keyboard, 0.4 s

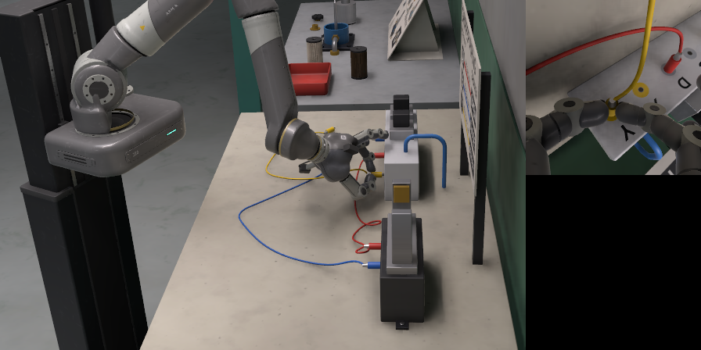R 188 903 1770, 70 58 41, 9 -64 76, 6, tips 0 -17 159, 30 94 176, 0 12 161, -30 94 177. Base. Camera 962, -4 45 89, 100 8 0

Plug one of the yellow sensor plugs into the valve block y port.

> d4 f1 x6 thumb 0 5 -4 middle 0 -7 -7
